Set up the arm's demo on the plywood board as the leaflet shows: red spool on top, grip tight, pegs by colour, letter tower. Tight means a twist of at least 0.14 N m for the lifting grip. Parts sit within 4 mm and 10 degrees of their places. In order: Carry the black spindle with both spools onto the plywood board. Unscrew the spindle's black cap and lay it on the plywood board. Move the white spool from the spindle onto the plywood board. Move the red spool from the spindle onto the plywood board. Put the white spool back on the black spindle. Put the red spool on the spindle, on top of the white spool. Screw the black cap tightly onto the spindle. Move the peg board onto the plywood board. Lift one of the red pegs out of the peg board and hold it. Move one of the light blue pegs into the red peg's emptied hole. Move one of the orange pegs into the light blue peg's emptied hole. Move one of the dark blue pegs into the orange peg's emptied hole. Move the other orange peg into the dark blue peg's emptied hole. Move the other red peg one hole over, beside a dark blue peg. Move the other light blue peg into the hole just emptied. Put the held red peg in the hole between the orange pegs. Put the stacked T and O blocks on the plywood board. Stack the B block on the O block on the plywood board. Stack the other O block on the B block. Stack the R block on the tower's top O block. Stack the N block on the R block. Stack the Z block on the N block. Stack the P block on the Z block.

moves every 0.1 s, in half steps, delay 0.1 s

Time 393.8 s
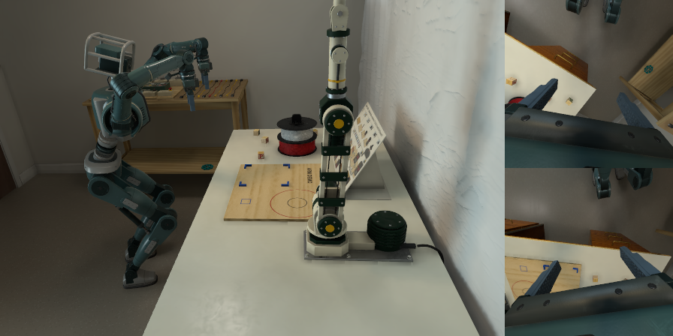C526 R419626671501600500476500597110e366586619 L425627761499600500476500597110e364585802

hold
R500496500 L500496500
R500486500e500486500 L500486500e500486500
R500472500e500470500 L500472500e500470500
R500460500e500460500 L500458500e500460500
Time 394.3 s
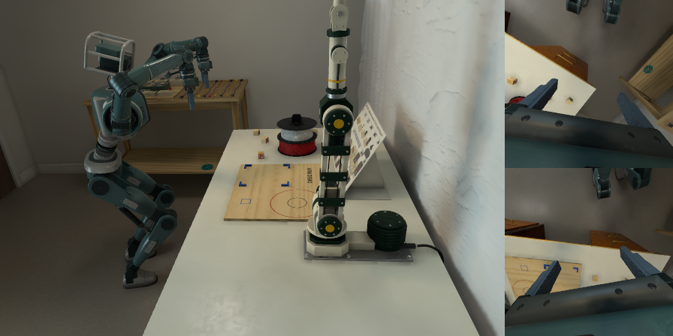C526 R419621671501600500476500597110e366583619 L425622761499600500476500597110e364582802

R500450500e498456502 L500450500e500458498
R500452500e498456502 L500452500e500458498
R500454500e500458502 L500456500e500458498
R500460500e500460500 L500460500e500460500
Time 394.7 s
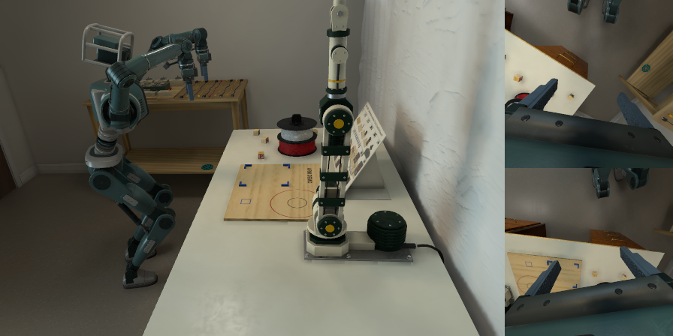C526 R419612671501600500476500597110e366573619 L425613761499600500476500597110e364573802

R500462500e500460500 L500460500e500460500
R500462500e500460500 L500462500e500460500
R500460500e500460500 L500460500e500460500
R500462500e502462500 L500462500e500460502
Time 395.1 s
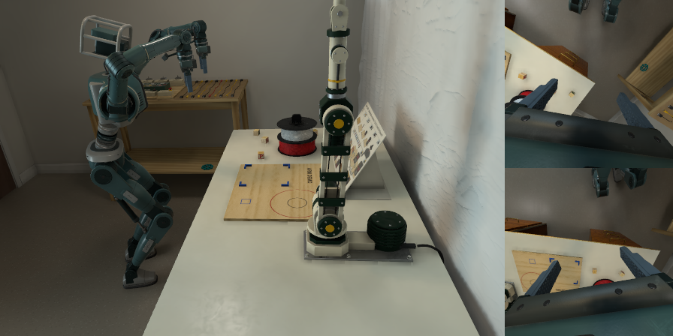C526 R419603671501600500476500597110e366564619 L425604761499600500476500597110e364564802

R500462500e502460500 L500462500e500460502
R500460500e500460500 L500462500e500460500
R500464500e500462498 L500464500e500460502
R500476500e501468496 L500476500e501466504
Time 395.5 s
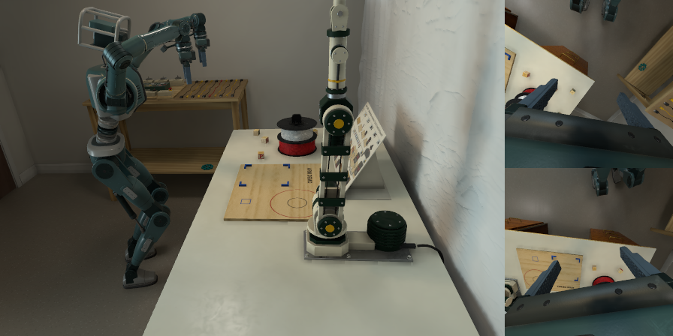C526 R419594671501600500476500597110e366556619 L425595761499600500476500597110e364555802

R500492500 L500492500
hold
hold
hold
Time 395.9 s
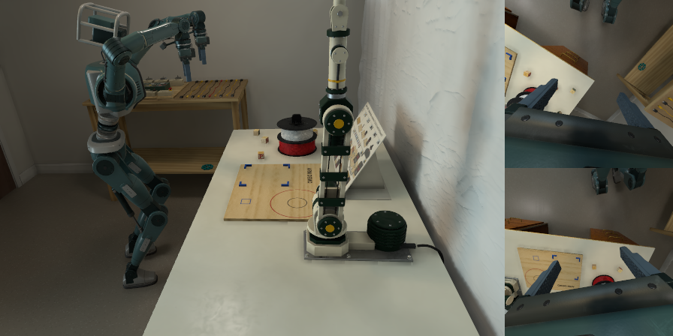C526 R419593671501600500476500597110e366554619 L425595761499600500476500597110e364553802

hold
L500498500
R500500498500502500500
R500502492502506500500
R500504482504514499500
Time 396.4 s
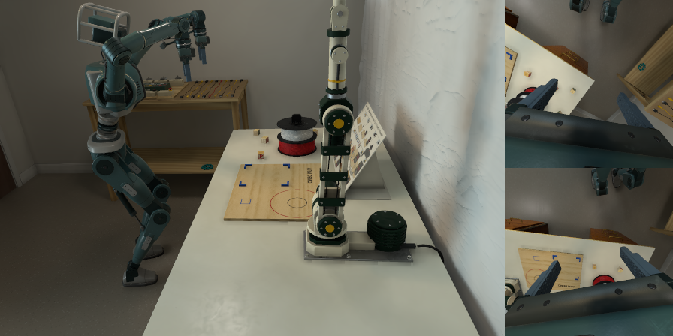C526 R419594670501600501479499598110e366554618 L425594762499600499476500597110e364553802

R502508471504522499500
R500510463506528501500e481514478
R498516457509532502500e477522470
R498522453511538502500e476530466
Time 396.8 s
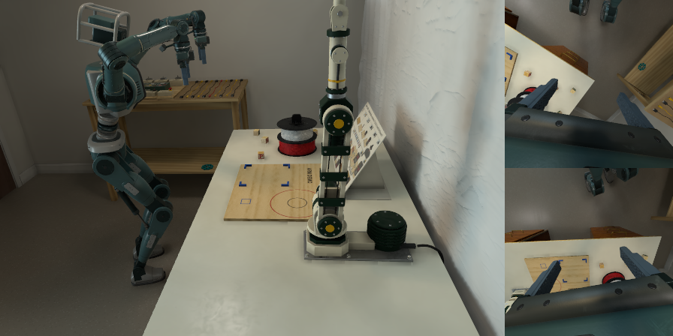C526 R419596662501600506498494600110e362558613 L425594761499600499476500597110e364553802

R497528451511544504500e475538463
R496536454513548505500e477546462
R494546456516548509500e477556460
R494554463517550512500e481564461
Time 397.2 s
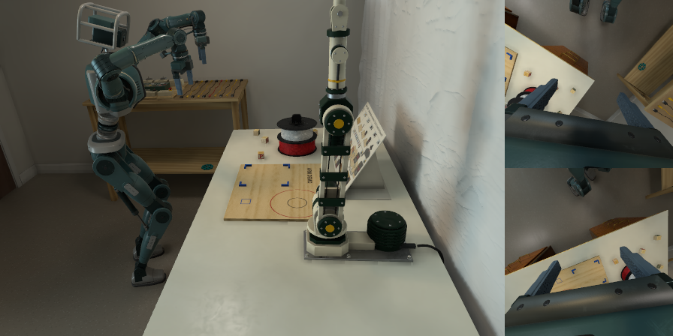C526 R418605651501598519538483591110e356569604 L425594761499600499476500597110e364553802

R492562475518550514500e486572464
R494568491519548518500
R495574505519546522500
R495574524520544524500e510588481
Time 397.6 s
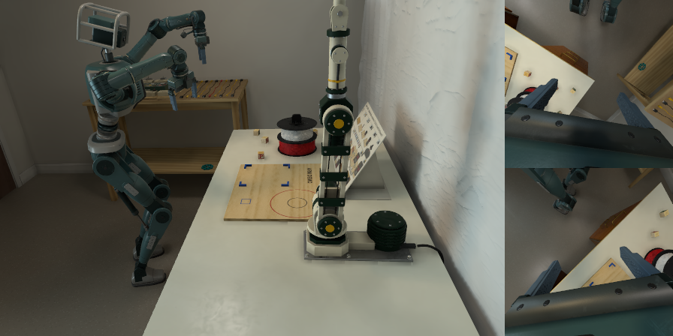C526 R417619649496595532568479571110e355585597 L425594761499600499476500597110e364553802

R499570539518540525500e522592489
R508558552517534523500e535582500
R516546560515530519500e541576507
R519536567512528518500e551572517
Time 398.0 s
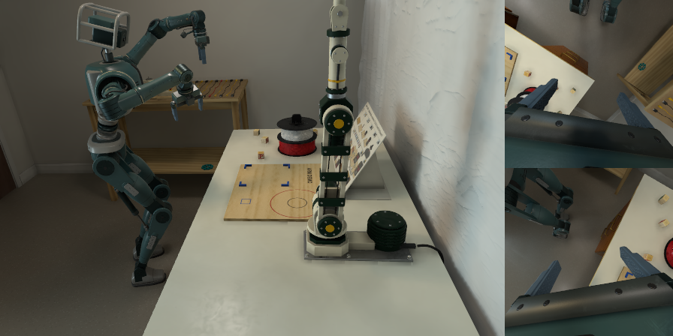C526 R419633661491587548589486544110e362605597 L425594761499600500476500597110e364552802

R523524575510524516500e554548522
R526514580506520515500e560538529
R523508583503518514500e563526535
R520506586501516512500e562516537
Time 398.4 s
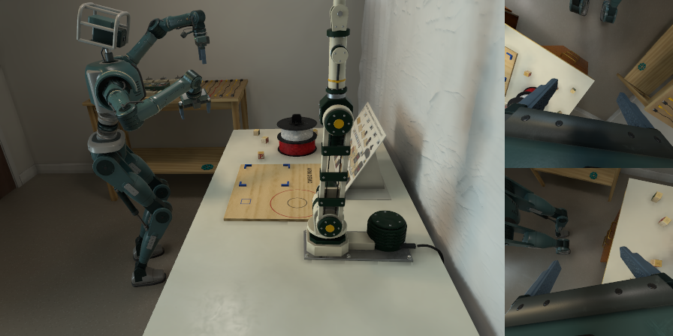C526 R424636677488584553595494531110e375614603 L425594761499600500476500597110e364553802

R518500586496512509500e565506543
R513496585494512508500e564494545
R508494582491512504500e557490544
R504492573490510502500e554482547
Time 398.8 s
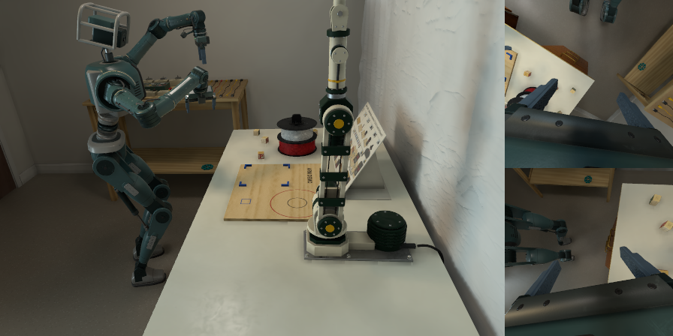C526 R427636696488586550598502521110e389614614 L425594761499600500476500597110e364553802

R503490567490508500500e547472543
R504490561489510498500e540470540
R502490553487510497500e536470539
R500492543489508496500e529468537 Le498500500
